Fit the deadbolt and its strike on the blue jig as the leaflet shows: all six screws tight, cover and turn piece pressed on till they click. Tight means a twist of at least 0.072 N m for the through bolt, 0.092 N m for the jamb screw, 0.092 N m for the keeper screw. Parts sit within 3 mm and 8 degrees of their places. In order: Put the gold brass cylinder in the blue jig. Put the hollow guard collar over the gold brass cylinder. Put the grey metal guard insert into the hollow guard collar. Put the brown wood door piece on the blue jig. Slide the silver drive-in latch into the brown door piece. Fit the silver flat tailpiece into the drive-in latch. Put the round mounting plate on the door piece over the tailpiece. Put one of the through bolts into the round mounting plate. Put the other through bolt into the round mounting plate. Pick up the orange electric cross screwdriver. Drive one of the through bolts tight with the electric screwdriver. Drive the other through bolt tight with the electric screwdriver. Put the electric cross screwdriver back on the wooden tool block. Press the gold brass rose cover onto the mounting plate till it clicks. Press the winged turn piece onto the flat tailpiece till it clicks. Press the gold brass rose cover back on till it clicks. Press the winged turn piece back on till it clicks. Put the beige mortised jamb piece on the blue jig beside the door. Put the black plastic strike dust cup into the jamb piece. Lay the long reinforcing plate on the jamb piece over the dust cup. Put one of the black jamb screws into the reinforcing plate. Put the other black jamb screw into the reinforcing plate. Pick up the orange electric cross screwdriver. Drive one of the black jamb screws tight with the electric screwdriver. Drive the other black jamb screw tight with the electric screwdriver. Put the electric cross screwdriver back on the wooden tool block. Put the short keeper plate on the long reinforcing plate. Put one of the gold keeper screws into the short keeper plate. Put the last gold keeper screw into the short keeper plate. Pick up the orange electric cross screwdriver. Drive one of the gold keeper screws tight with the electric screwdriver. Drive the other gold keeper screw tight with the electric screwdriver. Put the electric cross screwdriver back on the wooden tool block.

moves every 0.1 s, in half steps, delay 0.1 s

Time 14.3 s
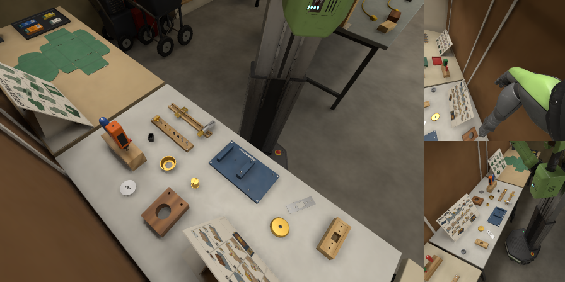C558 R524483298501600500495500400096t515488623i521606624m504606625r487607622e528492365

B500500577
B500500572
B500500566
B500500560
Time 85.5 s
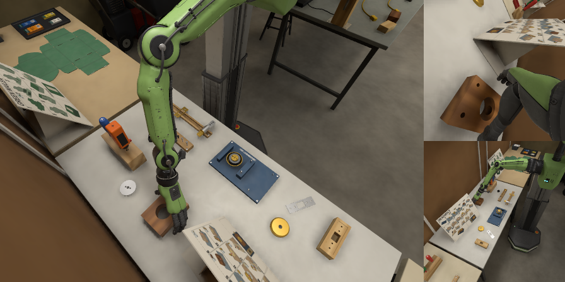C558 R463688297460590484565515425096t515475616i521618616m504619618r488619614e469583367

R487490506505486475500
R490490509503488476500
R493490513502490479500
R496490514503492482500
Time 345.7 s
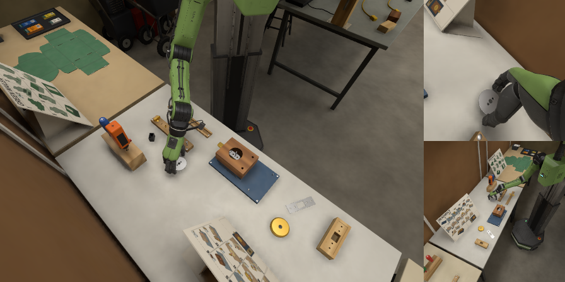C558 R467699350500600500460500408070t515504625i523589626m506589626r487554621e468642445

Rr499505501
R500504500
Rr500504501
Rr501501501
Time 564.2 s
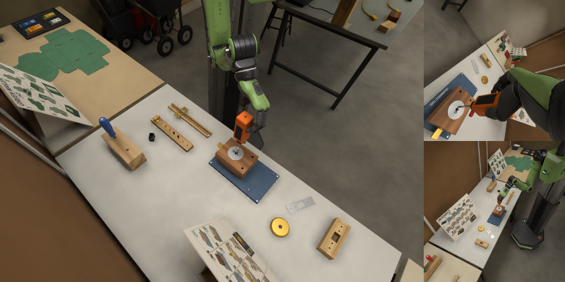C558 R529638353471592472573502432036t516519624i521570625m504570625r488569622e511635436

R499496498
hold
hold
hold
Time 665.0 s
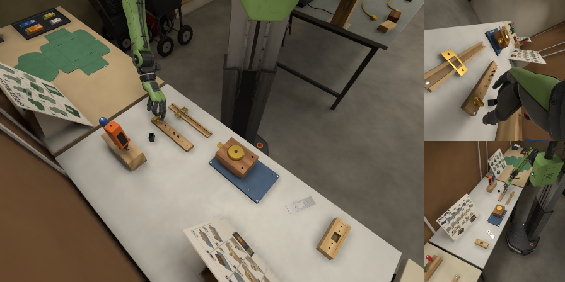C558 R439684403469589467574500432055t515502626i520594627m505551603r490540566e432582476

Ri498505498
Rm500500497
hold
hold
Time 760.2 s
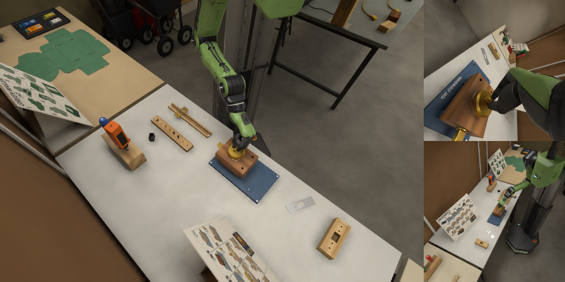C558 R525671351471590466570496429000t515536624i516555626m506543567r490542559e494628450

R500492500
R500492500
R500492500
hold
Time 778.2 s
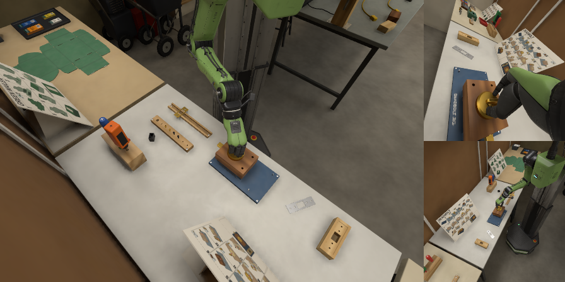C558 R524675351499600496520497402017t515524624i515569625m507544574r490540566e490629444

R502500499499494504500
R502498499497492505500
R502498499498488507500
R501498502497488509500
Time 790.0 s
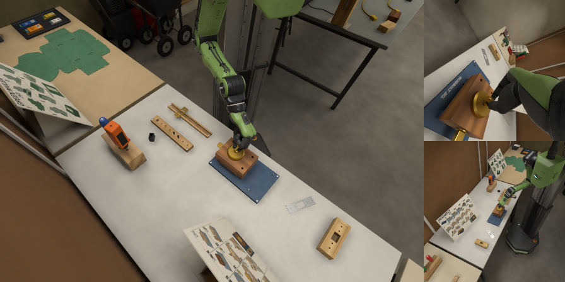C558 R525672351471589464572496431000t514536625i516555626m507544569r490541561e494628451

R499500503498504494500
R496502501498504494500t502506499
R498502501
R500500500499502498500
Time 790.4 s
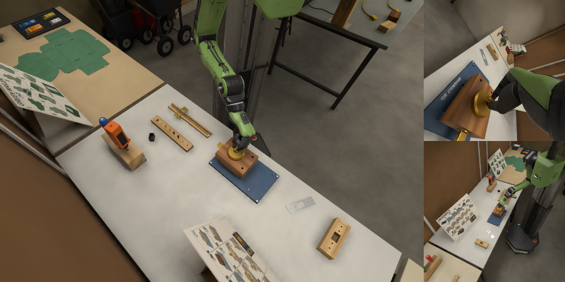C558 R525673352473589464570493429000t515536625i516555626m507544569r490541561e493627452

hold
hold
R500500500
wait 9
R499500498
hold
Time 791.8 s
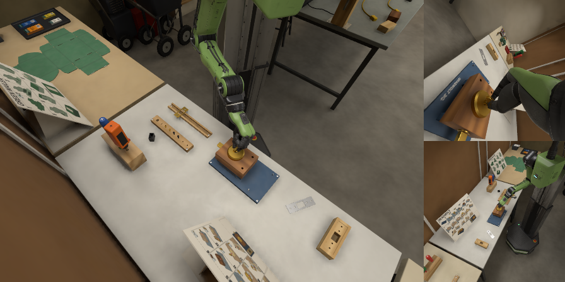C558 R525673352473589464570492429000t515536625i516555626m507544569r490541561e493627452

Rt500506498
hold
hold
hold
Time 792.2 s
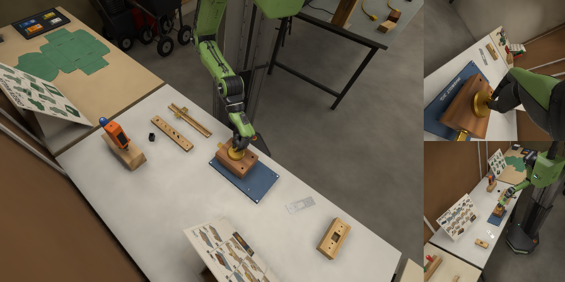C558 R525673351473589464570492429000t515536625i516555626m507544569r490541561e493627452

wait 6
R500502500
hold
R500502500
R500504500
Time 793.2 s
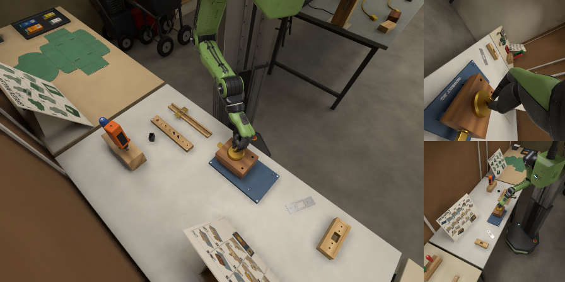C558 R525673351473589464570492429000t515536625i516555626m507544569r490541561e493627452

hold
R501504502
R500504500
hold
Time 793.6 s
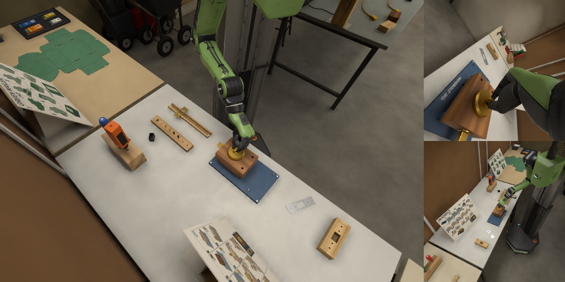C558 R525674352473589464570492429000t515536625i516555626m507544569r490541561e493627452

hold
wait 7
R500502500
hold
hold
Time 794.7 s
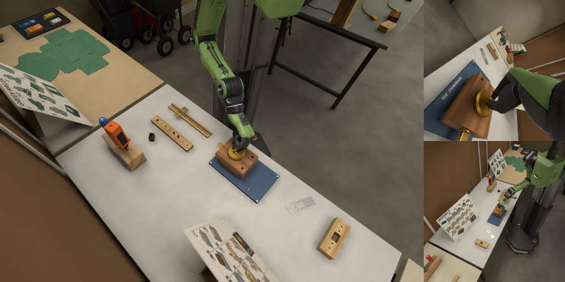C558 R525674351473589464570492429000t515536625i516555626m507544569r490541561e493627452

hold
hold
hold
hold
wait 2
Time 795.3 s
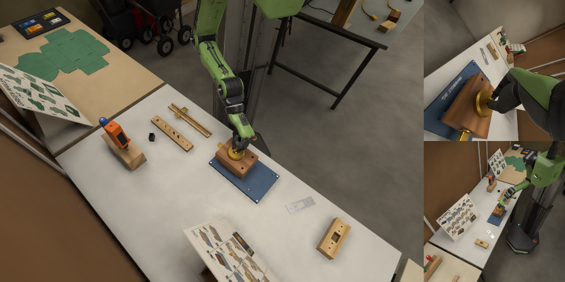C558 R525674351473589464570492429000t515536625i516555626m507544569r490541561e493627452

R502502499
hold
R500502500
R500502500
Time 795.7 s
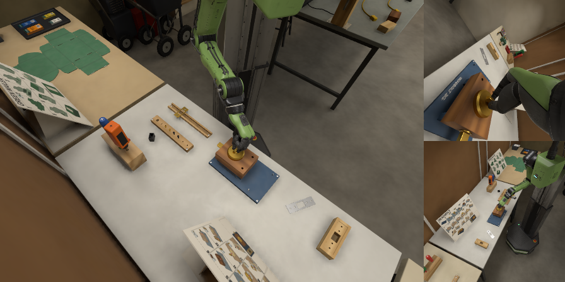C558 R525674351473589464570492429000t515536625i516555626m507544569r490541561e493627452

hold
hold
hold
hold
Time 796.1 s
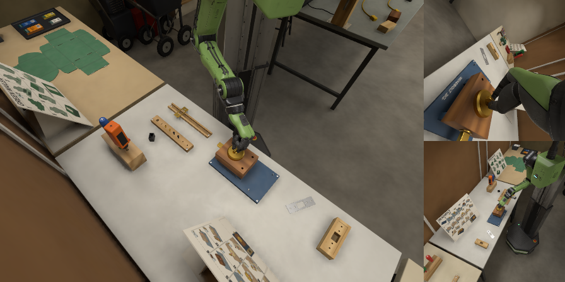C558 R525675351473589464570492429000t515536625i516555626m507544569r490541561e493627452

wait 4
R500502500
R500504500
hold
R499504498
hold
R499506498
hold
R499506498
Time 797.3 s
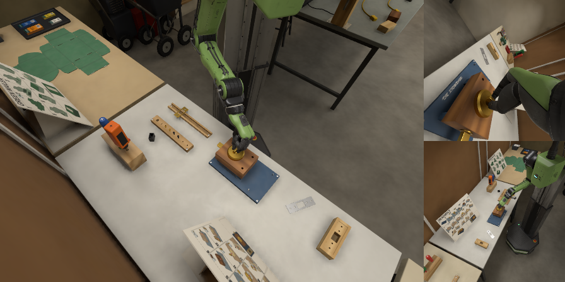C558 R525675351473589464570492429000t514536625i516555626m507544569r490541561e493627452

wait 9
Rt502505499
Ri501496499r500500501
Rt502504499m500500501
Ri500497499r500499502
Rt501504499m500500502
hold
Rr500500501
Rm500500501
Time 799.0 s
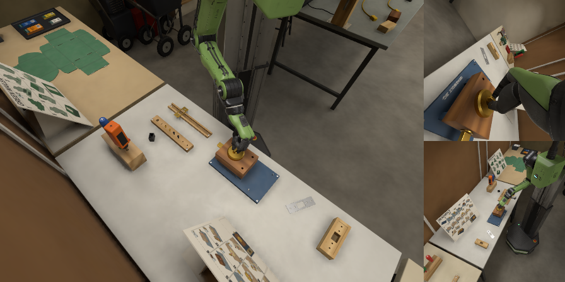C558 R525675351473589464570492429000t515536625i516555626m507544571r490541563e493627452

hold
hold
R500500500t501503499i500497499m500500501
Rr500500501
R500500500
R500498500
hold
R500496500
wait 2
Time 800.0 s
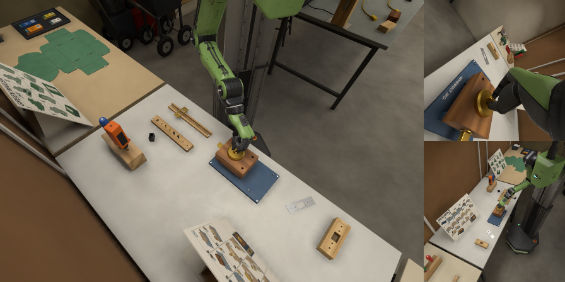C558 R525675351473589464570492429000t515536625i516556626m507544572r490541564e493627452

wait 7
R501498502
R501496502
hold
hold
R500496500
hold
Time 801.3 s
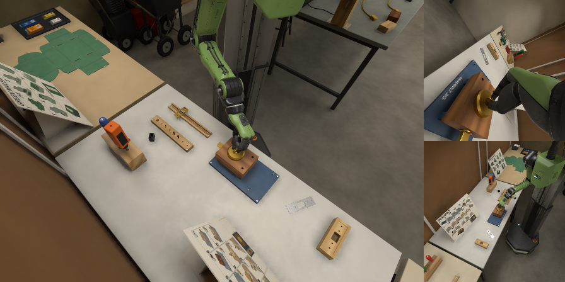C558 R525675351473589464570492429000t515536625i516556626m507544572r490541564e493627452

hold
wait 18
R503498501
R503496501
hold
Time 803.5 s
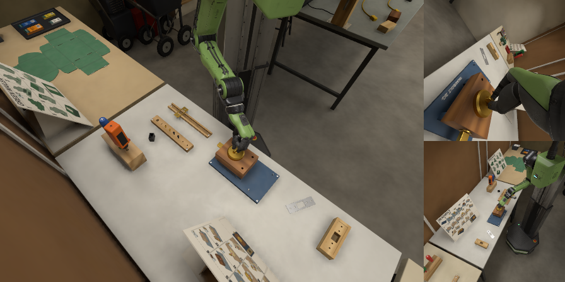C558 R525674351473589464570492429000t515536625i516556626m507544572r490541564e493627452

R500496500
R500496500
R500496500
hold
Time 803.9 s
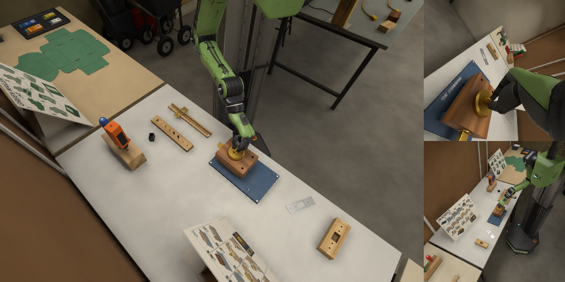C558 R525674351473589464570492429000t516536625i516556626m507544572r490541564e493627452

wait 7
Rt499503499i500498499
Rt500501500i500499500
Rt500499500i500501500
Rt500498500i500502500
Rt500496500i500503500
Rt500495500i499505500
Rt500489500i499512500m500500501r500500501
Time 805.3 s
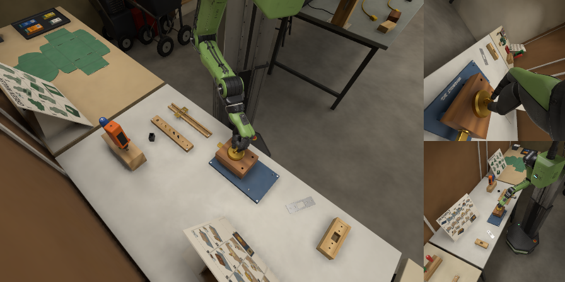C558 R525673351473589464570492429004t515533625i516558626m507544572r490541564e493627452

Ri499512500m500500502
Rr500500501
Rr500500501
hold
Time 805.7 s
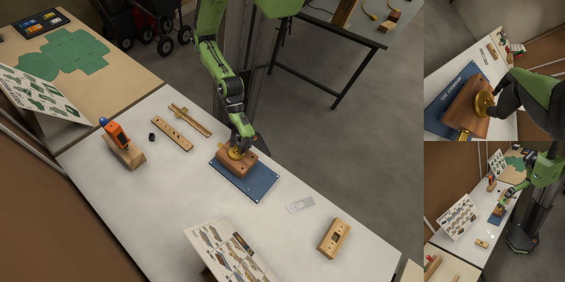C558 R525673351473589464570492429019t515523625i515571626m507544574r490541565e493627452

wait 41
R500492500
R497484499502502499500
R499478498506504498500
R501476497508506498500
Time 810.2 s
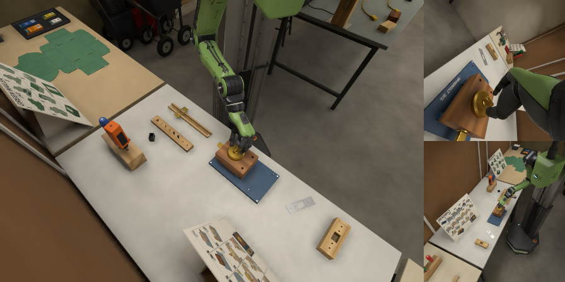C558 R525671351473590465569493428020t515523625i515571626m507544574r490541566e492627451

R503472497508506498500
R503470497508506498500
R508468498508506498500
R510468497506504498500
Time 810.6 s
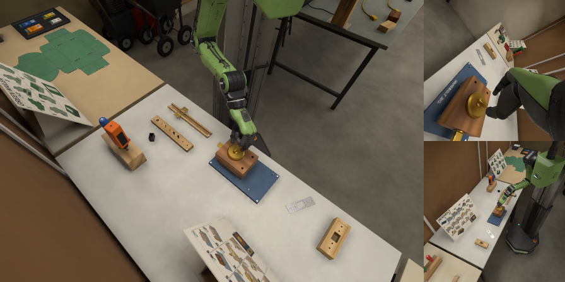C558 R525666351473592471566495425020t515523625i515571626m507544574r490541566e493628449

R510474499
R506480500
hold
hold
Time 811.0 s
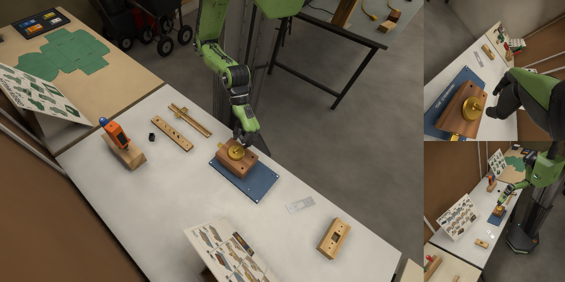C558 R527661351474593473565497424020t515523625i515571626m507544574r490541566e496630447

R500500500
hold
B500500501
B500500508
B500500521
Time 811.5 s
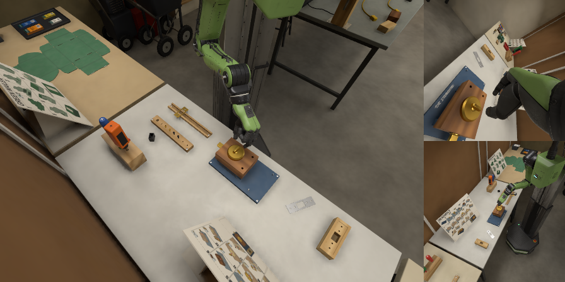C558 R527660351474593473565497424020t515523625i515571626m507544574r490541566e496630446

R502500499 B500500537
B500500551
R504500499 B500500562
B500500570
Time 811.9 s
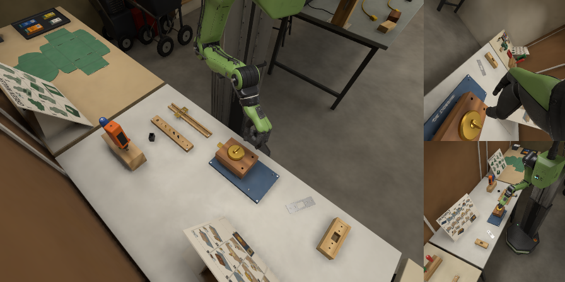C558 R541660349478593470575497434020t515523625i515571626m507544574r490541566e497630440

B500500575
B500500576
B500500574
B500500569
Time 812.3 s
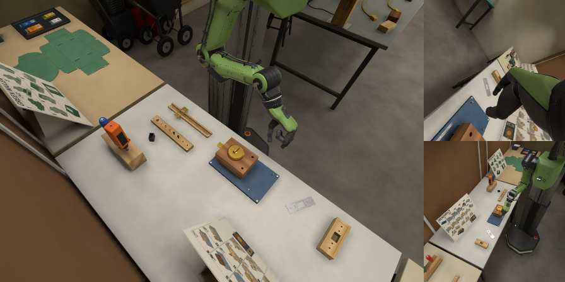C558 R564660350485593466587497451020t515523625i515571626m507544574r490541566e501630429

B500500561
R501500502500500500500 B500500549
B500500535
R498500501 B500500520
